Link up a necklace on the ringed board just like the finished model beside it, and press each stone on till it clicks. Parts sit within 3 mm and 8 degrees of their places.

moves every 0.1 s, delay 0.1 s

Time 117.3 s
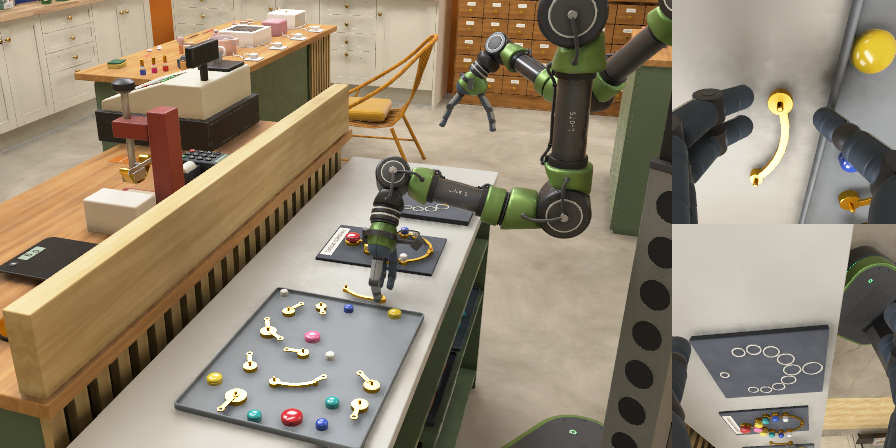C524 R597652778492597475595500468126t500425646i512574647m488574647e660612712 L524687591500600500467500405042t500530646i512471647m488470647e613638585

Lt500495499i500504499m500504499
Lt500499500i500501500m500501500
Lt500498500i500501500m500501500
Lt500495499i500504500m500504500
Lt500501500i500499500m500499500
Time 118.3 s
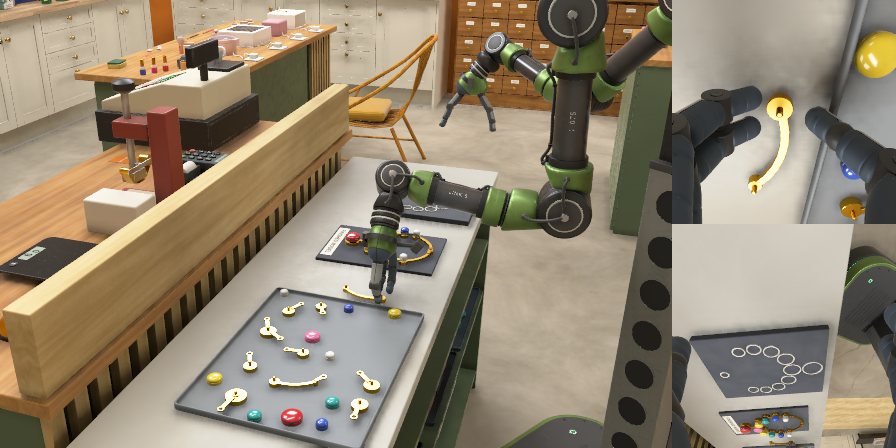C524 R597652778492597475595500468126t500425646i512574647m488574647e660612712 L524689591500600500467500405026t500522645i512478646m488478646e613638585

L501502500t500496499i500504499m500504499
L501502500t500499500i500501500m500501500
L501502500t500496499i500503499m500503499
L501502500t500501500i500499500m500499500
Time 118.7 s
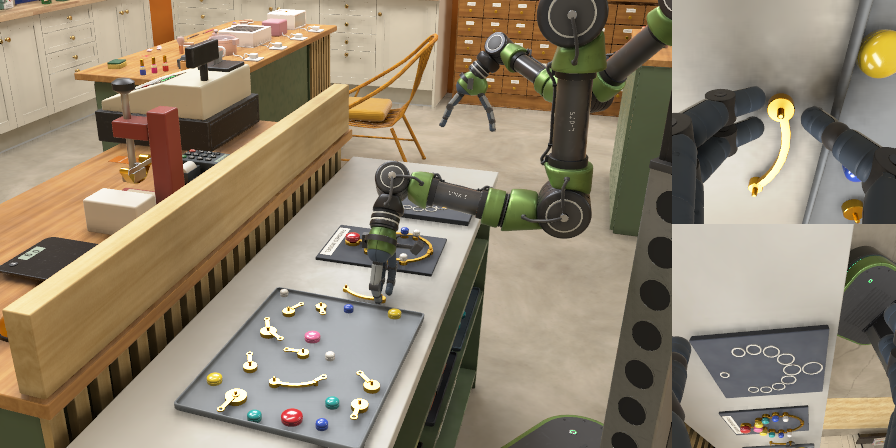C524 R597652778492597475595500468126t500425646i512574647m488574647e660612712 L524690592500600500467500405024t500520645i512479646m488479646e613638585

Lt500496499i500503499m500503499
L501502499t500502501i500500501m500500501
hold
L500502499
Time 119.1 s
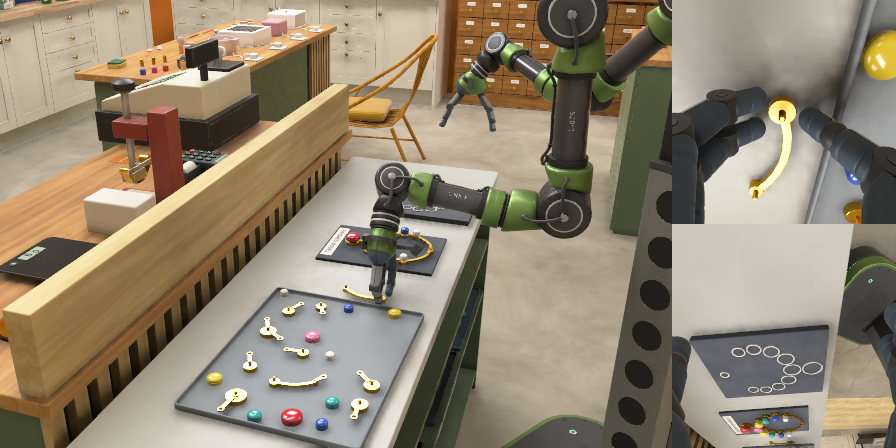C524 R597652778492597475595500468126t500425646i512574647m488574647e660612712 L524690592500600500467500405021t500519645i512480646m488480646e613638585

hold
L500501499
hold
L500501499
hold
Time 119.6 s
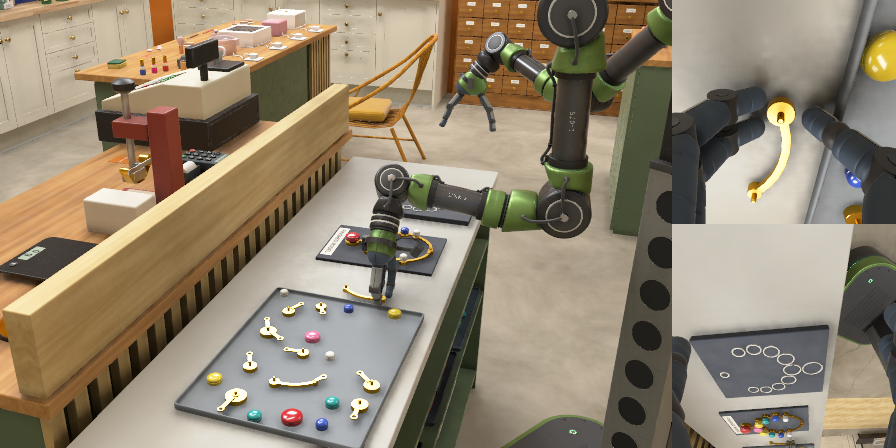C524 R597652779492597475595500468126t500425646i512574647m488574647e660612712 L524691591500600500467500405024t500521645i512480647m488480647e613638585

L501500499
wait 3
Lm500500499
hold
Lt500499500i500501500m500501500
Lt500495500i500506500m500504500
L500500500
Lt500495500i500506500m500505500
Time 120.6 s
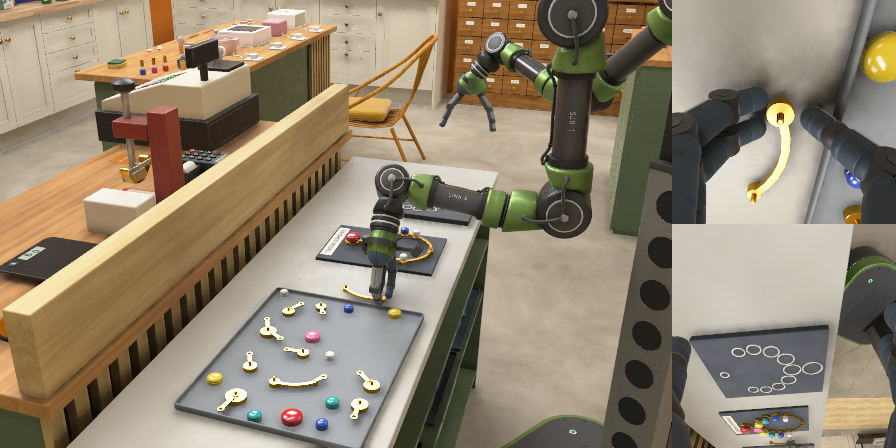C524 R597652778492597475595500468126t500425646i512574647m488574647e660612712 L524691591500600500467500405018t500518645i512483647m488483646e613638585

Lt500495500i500506500m500504500
L500501499t500495500i500506500m500504500
Lt500500499i500501499m500504500
Lt500499499i500502499m500500501
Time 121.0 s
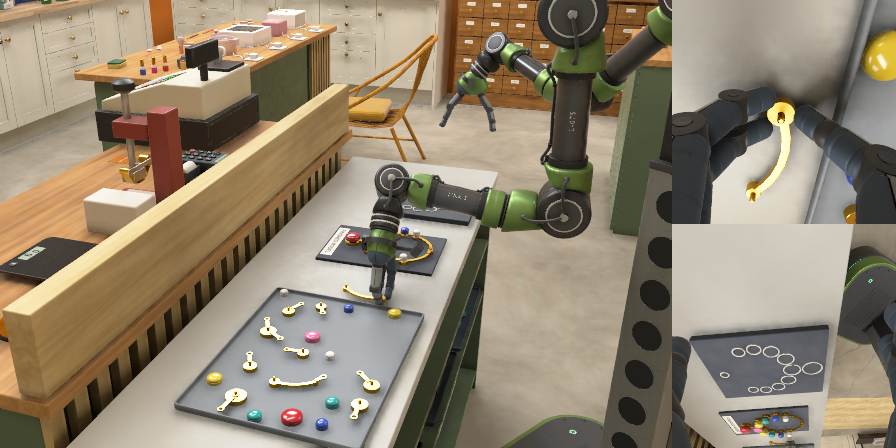C524 R597652779492597475595500468126t500425646i512574647m488574647e660612712 L524691592500600500467500405012t500516646i512486647m488486647e613638585

L500501499t500495498i500505498m500503499
L500500499t500490497i500508498m500505498
Lt500488496i500510497m500507497
Lm500507497
L501500499i500510496
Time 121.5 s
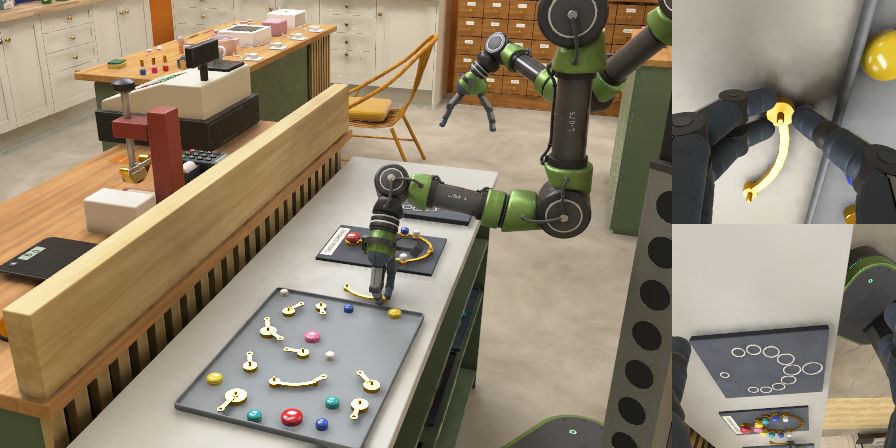C524 R597652778492597475595500468126t500425646i512574647m488574647e660612712 L524691591500600500467500405009t500513645i512487647m488487646e613638585

hold
hold
L501499499
L500497500
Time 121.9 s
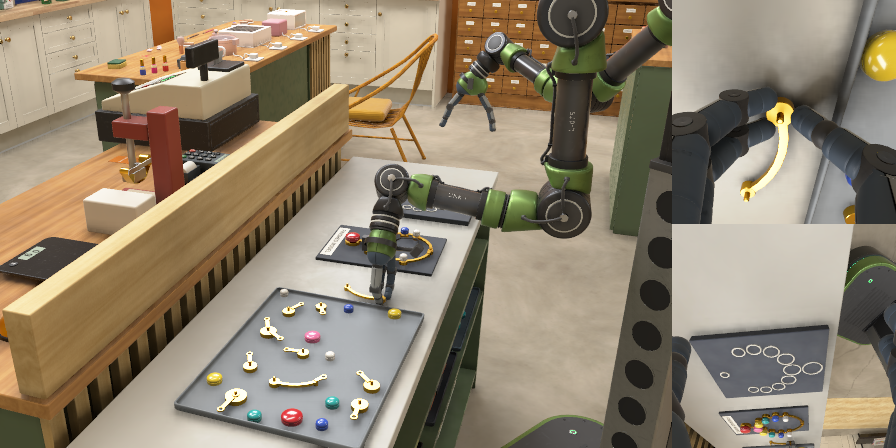C524 R597652779492597475595500468126t500425646i512574647m488574647e660612712 L524691591500600500467500405009t500513645i512487647m488487646e613638585

L500494500
L501493500
L501495499t500495498
L501496499
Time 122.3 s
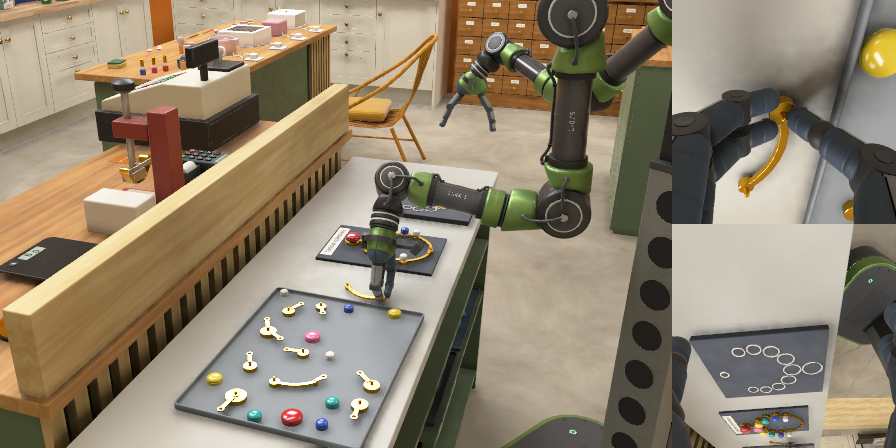C524 R597652778492597475595500468126t500425646i512574647m488574647e660612712 L524689592500600500467500405004t500510644i512489646m488489645e613638585

Lt500494498i500509497m500505498
hold
hold
hold
hold
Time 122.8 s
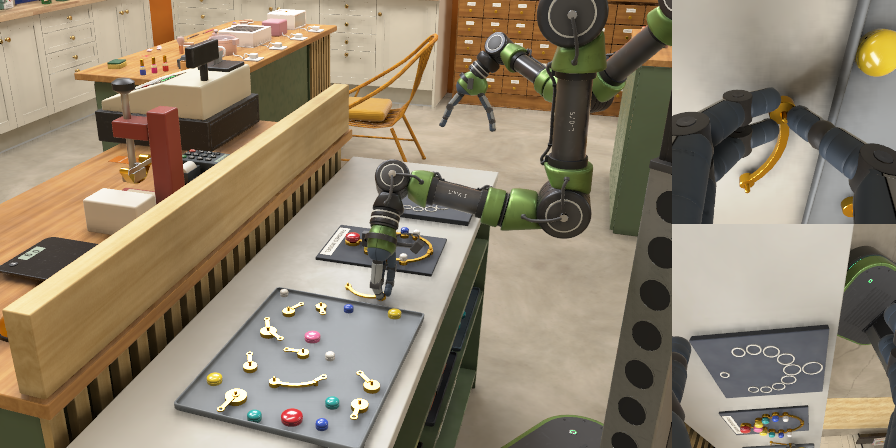C524 R597652778492597475595500468126t500425646i512574647m488574647e660612712 L524689591500600500467500405004t500511644i512489646m488490645e613638585

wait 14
L501498499
L501496500
L501493500
L501491502
L502492505
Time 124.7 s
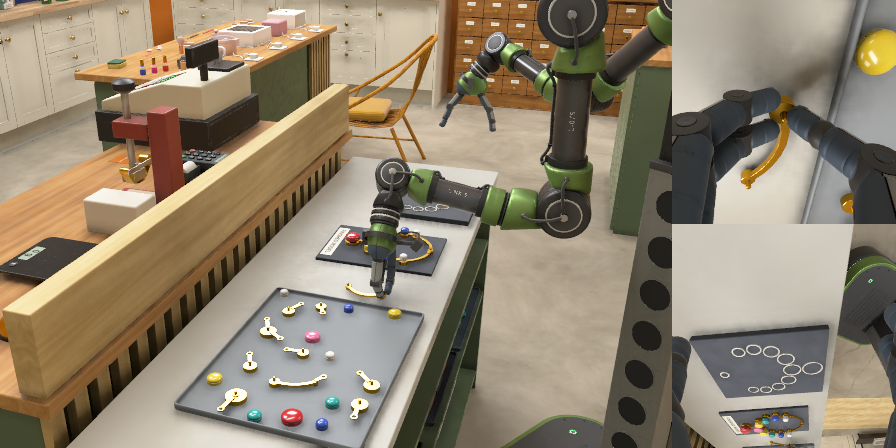C524 R597652778492597475595500468126t500425646i512574647m488574647e660612712 L524686592500600500467500405003t500510644i512489646m488490645e613638585

L504495508
L504497510
L505498511
L505499511t500495498m500503500
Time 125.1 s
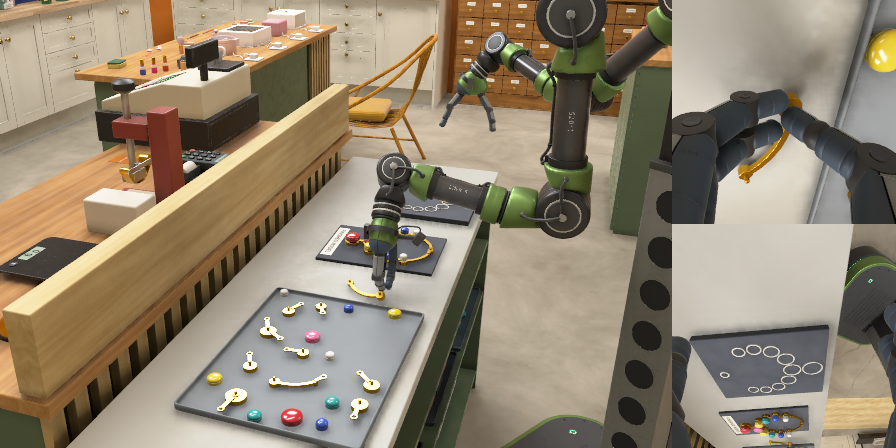C524 R597652778492597475595500468126t500425646i512574647m488574647e660612712 L525685595500600500467500405000t500506642i512496644m488494644e613638585

L505499510i500503499m500502500
L499500497t500502503i500499503m500499503
Lm500500503
Lt500501503i500501502
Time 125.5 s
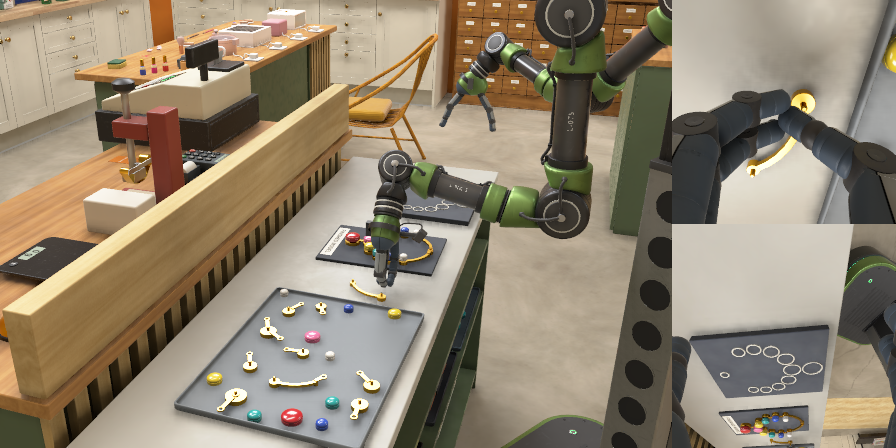C524 R597652779492597475595500468126t500425646i512574647m488574647e660612712 L526685596500600500467500405000t500506644i512495646m488493646e613638585

L500499498t500502501i500499500m500499500
Lt500496498i500504498m500503498
hold
Lt500508504i500491504m500490504
Lt500528508i500470507m500467507
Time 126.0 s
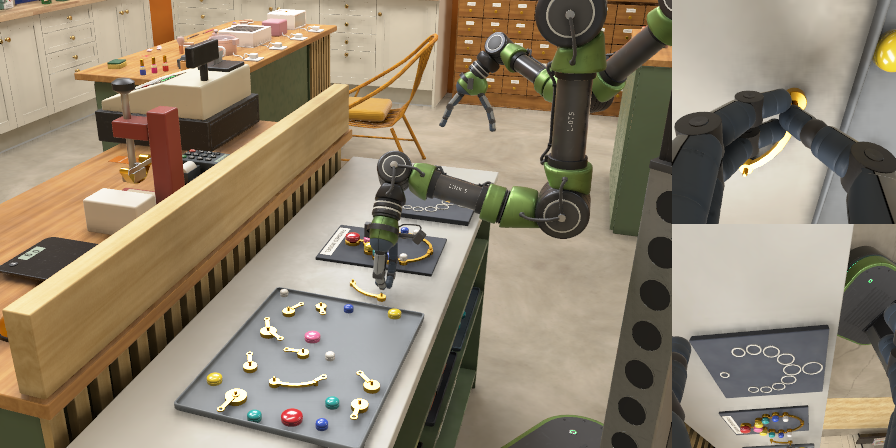C524 R597652779492597475595500468126t500425646i512574647m488574647e660612712 L526685596500600500467500405000t500506645i512495646m488494646e613638585

Lt500550506i500444504m500452506
Lt500553500i500443499m500449500
Li500462497
Lt500526494i500475494m500474494
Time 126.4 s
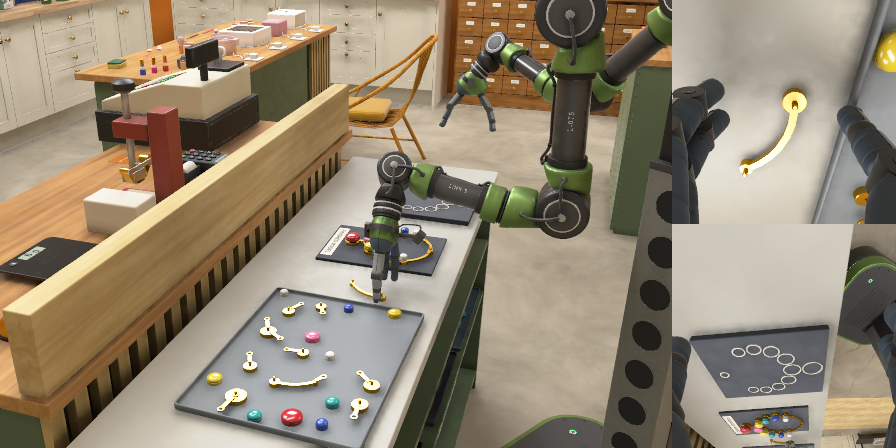C524 R597652778492597475595500468126t500425646i512574647m488574647e660612712 L526685596500600500467500405109t500563649i512436650m488438651e613638585

Lt500515495m500485495
hold
Lt500498498i500503498m500502498
L501500498500502500500t500489499i500511499m500511499
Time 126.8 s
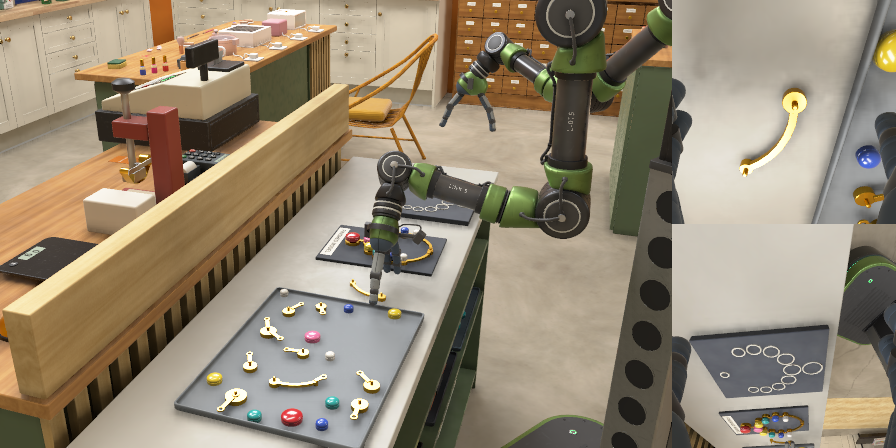C524 R597652779492597475595500468126t500425646i512574647m488574647e660612712 L526685596500600500467500405126t500574646i512428647m488428647e613638585

L500500498500505500500t500488500m500512500
L500501497500509500500t500488500i500511500m500511500
L499500496500511500500t500488500i500512500m500512500
L499500495500512500500t500488500i500512500m500512500
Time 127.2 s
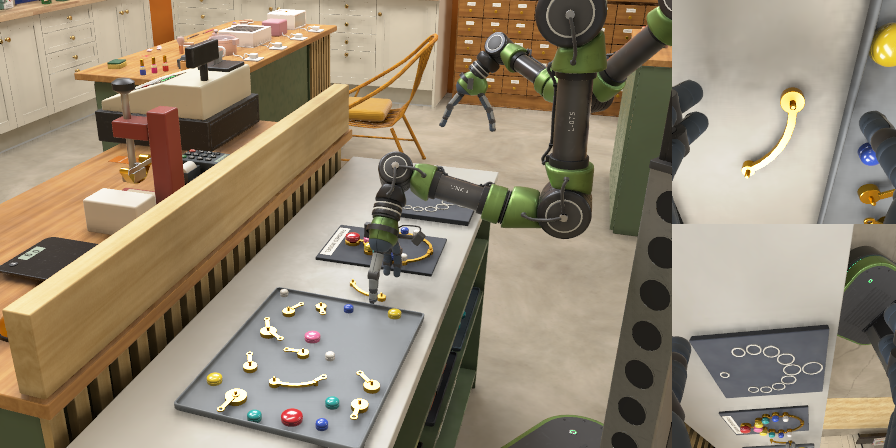C524 R597652778492597475595500468126t500425646i512574647m488574647e660612712 L525686595501600500459500409099t500558646i512442647m488443647e614637584

L499500495500513501500t500488500i500511500m500512500
L499501496500513501500t500488497i500512497m500512496
L499501496500512501500t500488492i500512493m500512492
L499500497500509500500t500488487i500513488m500513486
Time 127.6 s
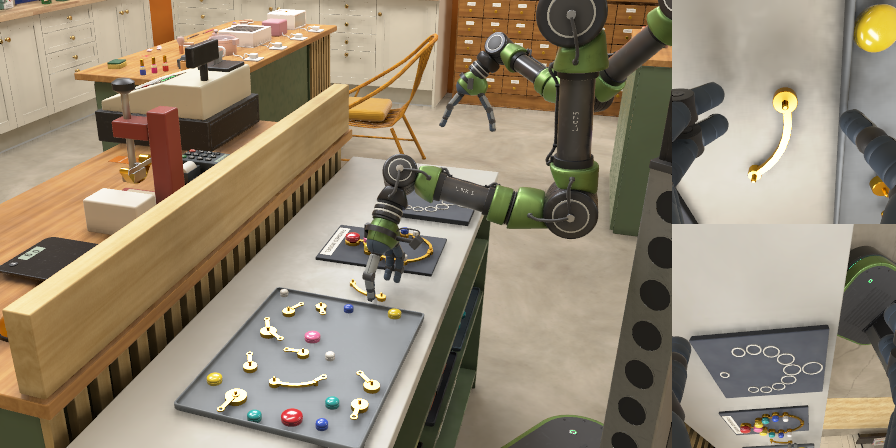C524 R597652778492597475595500468126t500425646i512574647m488574647e660612712 L525686594500600500446500416068t500543643i512457644m488459643e617637584

L500500498500506500500t500488486i500512486m500512487
L500502499t500489490i500511490m500511491
L501504499t500489495i500510495m500510496
L501508499t500499499i500500499m500499499
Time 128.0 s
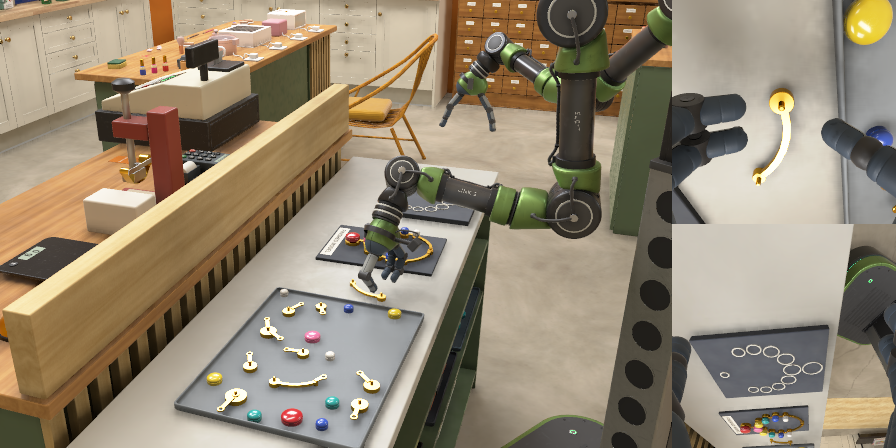C524 R597652779492597475595500468126t500425646i512574647m488574647e660612712 L525687593500600500442500419037t500528629i512473631m488474631e618637584

L501510499t500495498i500504499m500503499
L501512499t500496500i500505500m500504500
L500511499t500494498i500505499m500505499
L500508499t500500501i500501500m500501500
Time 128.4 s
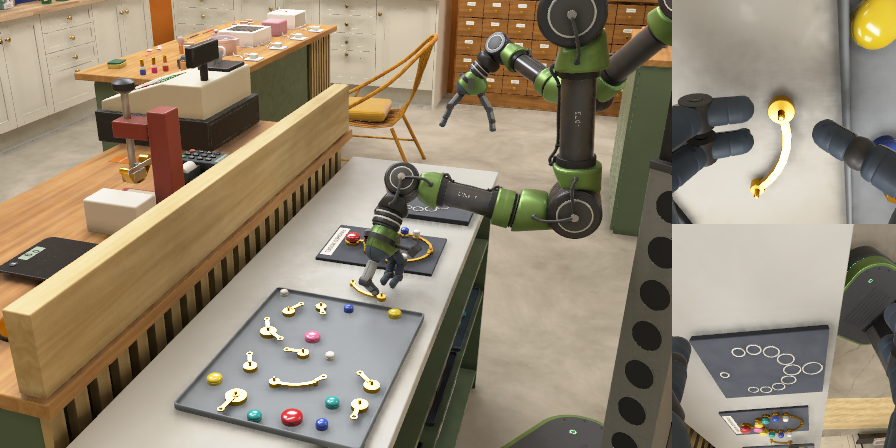C524 R597652779492597475595500468126t500425646i512574647m488574647e660612712 L525690593500600500442500419031t500524629i512476631m488476630e618637583

L500505499t500498499i500502499m500502499
Lt500493497i500506498m500505498
Lt500500501i500501500m500500501
Lt500495498i500504499m500504499
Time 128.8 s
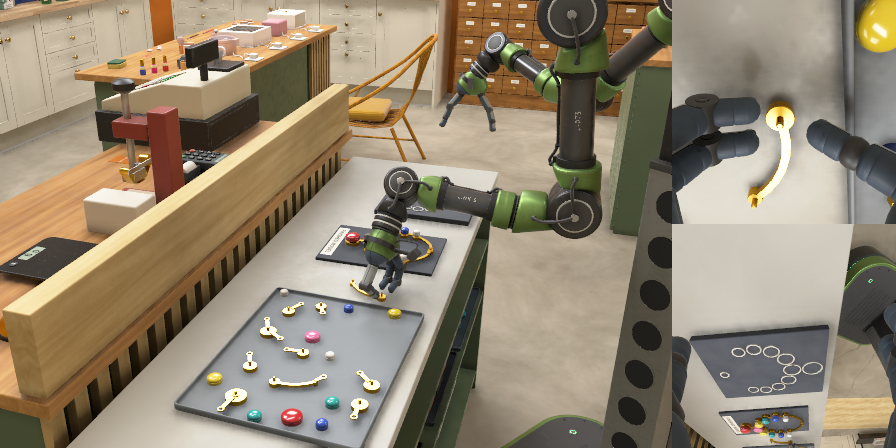C524 R597652779492597475595500468126t500425646i512574647m488574647e660612712 L525692593500600500442500419023t500520627i512480629m488479629e618637584

Lt500503502i500498501m500499501
Li500499501
Lt500503502
L500502500m500499501
L500503500
L499504500
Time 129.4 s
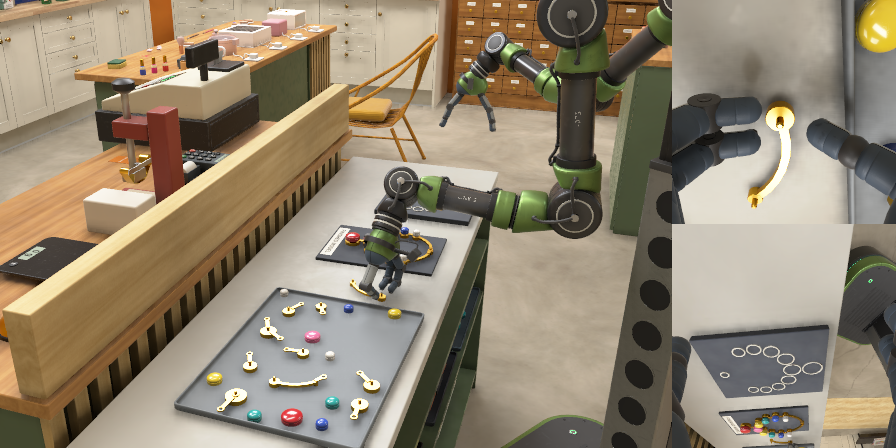C524 R597652778492597475595500468126t500425646i512574647m488574647e660612712 L525692593500600500442500419027t500523629i512478630m488478630e618637584

L500503500
L500503499
hold
L501502499
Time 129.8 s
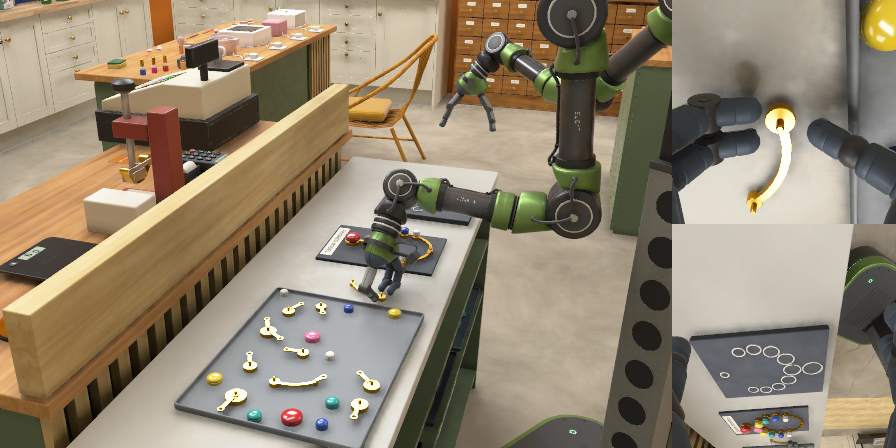C524 R597652779492597475595500468126t500425646i512574647m488574647e660612712 L524693593500600500442500419027t500523629i512478630m488478631e618637584

hold
L501501500
L500501499
L500501499
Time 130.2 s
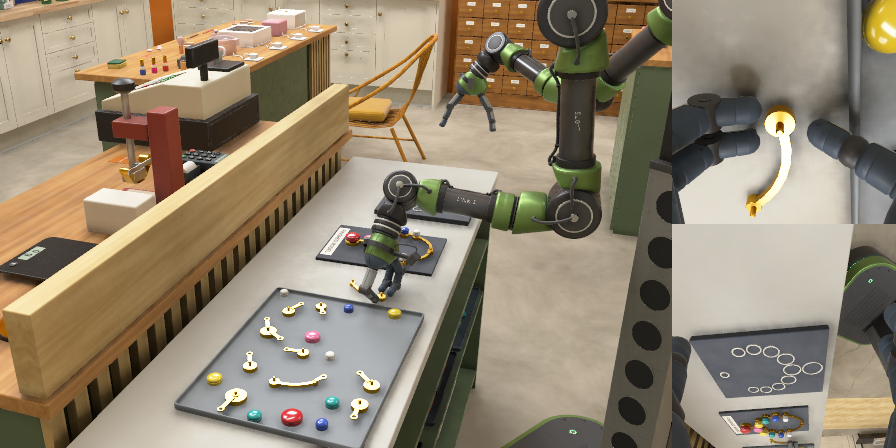C524 R597652778492597475595500468126t500425646i512574647m488574647e660612712 L524694593500600500442500419027t500523629i512478630m488478631e618637584

L500501499
L501501499
L501501499
L501501499
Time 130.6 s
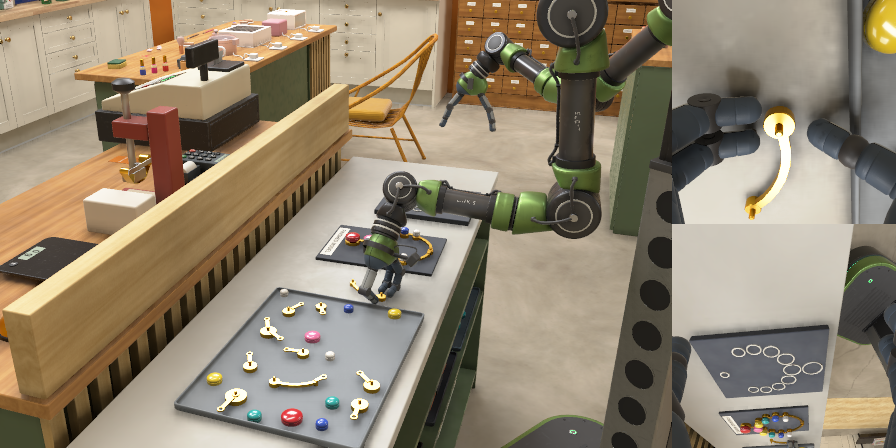C524 R597652778492597475595500468126t500425646i512574647m488574647e660612712 L524695593500600500442500419027t500523629i512478630m488478631e618637584

L501501500
L501501500
L500502500
hold
L501500499
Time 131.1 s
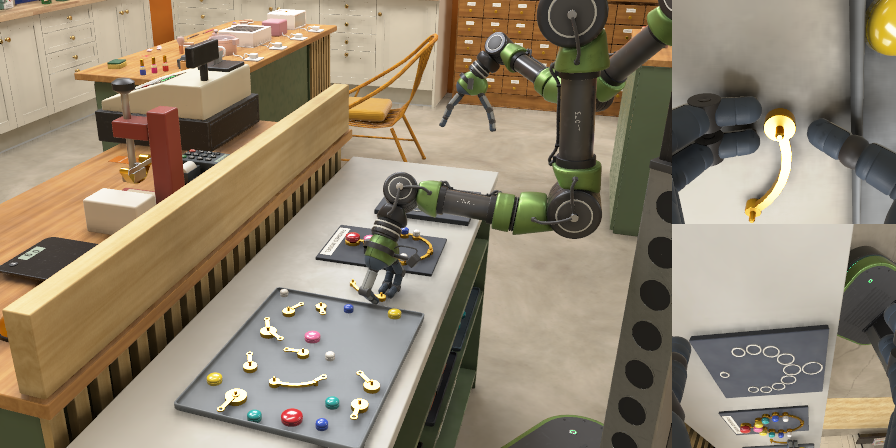C524 R597652778492597475595500468126t500425646i512574647m488574647e660612712 L524695593500600500442500419027t500523629i512478630m488478631e618637584

L501499500
hold
hold
Lt500500501
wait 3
L500501499
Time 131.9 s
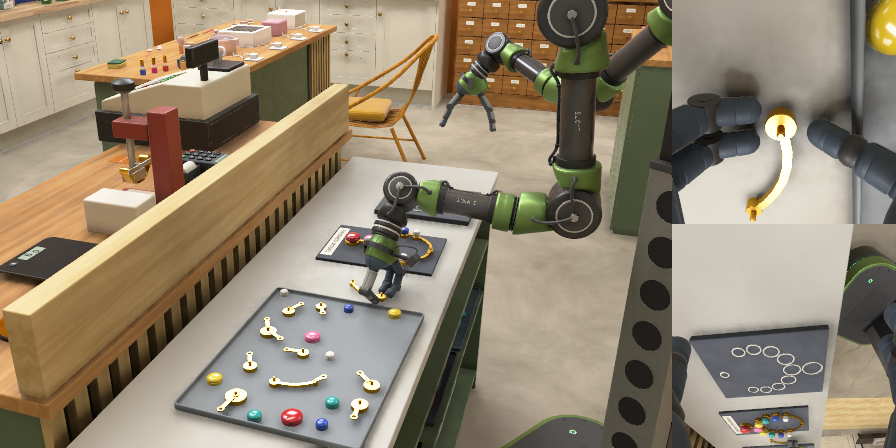C524 R597652778492597475595500468126t500425646i512574647m488574647e660612712 L524695593500600500442500419027t500522630i512479630m488478631e618637584

hold
Lt500497500i500502500m500503500
Lt500495500i500505500m500505500
Lt500495500m500505500
Lt500495500i500505500m500505500
Lt500495500i500505500m500505500
Lt500495500i500505500m500505500
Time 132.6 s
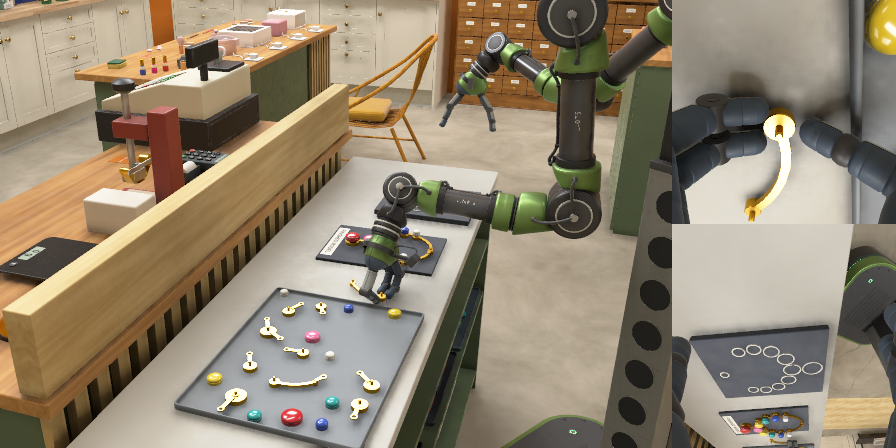C524 R597652778492597475595500468126t500425646i512574647m488574647e660612712 L524695593500600500442500419016t500517629i512483630m488484631e618637584

Lt500495500i500505500m500505500
Lt500499500i500501500m500501500
Lt500498498i500502498m500502498
Lt500497498i500503498
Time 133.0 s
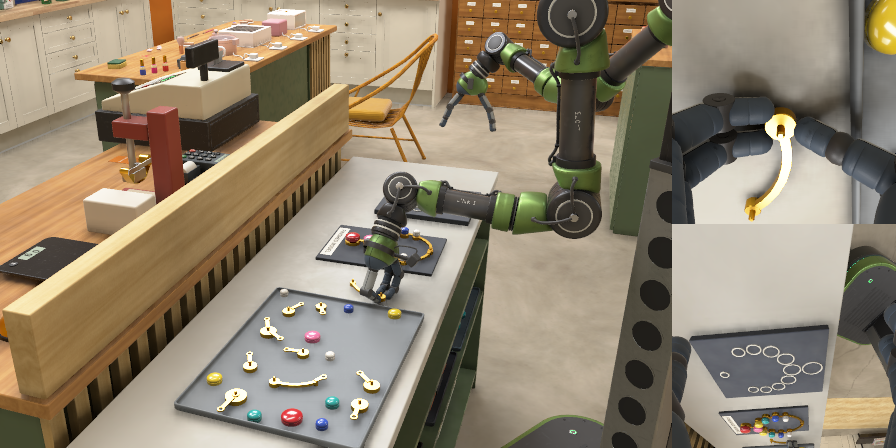C524 R597652779492597475595500468126t500425646i512574647m488574647e660612712 L524695593500600500442500419012t500515630i512485631m488486631e618637584

L501500499t500496498m500503498
hold
L501500499
hold
